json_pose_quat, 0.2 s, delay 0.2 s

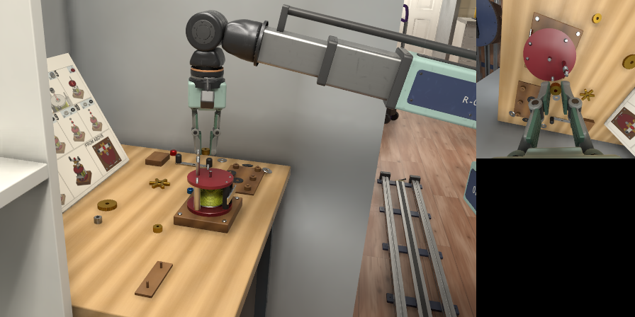R 701 -47 136, 0 1 -100, 98 22 0, 17. Base. Camera 557 847 466, 8 -93 -36, -99 -10 4
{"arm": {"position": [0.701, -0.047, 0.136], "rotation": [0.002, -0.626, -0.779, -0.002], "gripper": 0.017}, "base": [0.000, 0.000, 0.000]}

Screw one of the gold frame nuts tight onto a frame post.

{"arm": {"position": [0.695, -0.050, 0.119], "rotation": [0.001, -0.609, -0.793, 0.000], "gripper": 0.011}}
